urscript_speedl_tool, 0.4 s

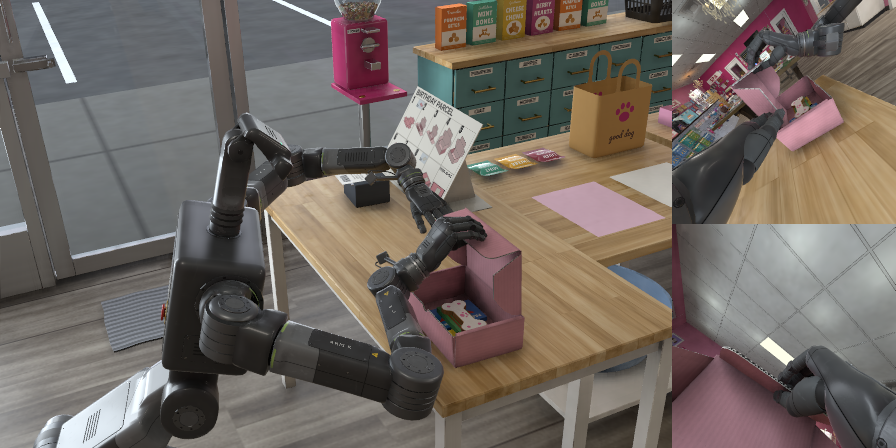R 255 745 1416, 94 13 32, 12 -99 5, 0, tips 16 40 124, 22 52 124, 4 52 125, -12 51 121, -27 53 109. L 180 880 1641, 12 96 -24, -43 27 86, 29, tips 56 -104 74, 28 -142 99, 4 -153 102, -18 -145 97, -39 -121 88. Base. Camera 1738, -2 45 89, 100 5 0

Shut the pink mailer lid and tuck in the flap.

speedl(in_tool([0.000, 0.000, 0.000, 0.00, 0.00, 0.00]), a=5) # right
rq_move(255) # right
set_thumb([0.000, 0.000, 0.000]) # right
set_index([0.000, 0.000, 0.000]) # right
set_middle([0.000, 0.000, 0.000]) # right
set_ring([0.000, 0.000, 0.000]) # right
set_little([0.000, 0.000, 0.000]) # right
speedl(in_tool([0.023, -0.010, 0.003, 0.00, -0.02, -0.07]), a=5) # left
rq_move(176) # left
set_thumb([0.000, 0.000, 0.000]) # left
set_index([0.000, -0.007, -0.007]) # left
set_middle([0.000, 0.000, 0.000]) # left
set_ring([0.000, 0.000, 0.000]) # left
set_little([0.000, 0.000, 0.000]) # left
set_base([0.000, 0.000, 0.000])
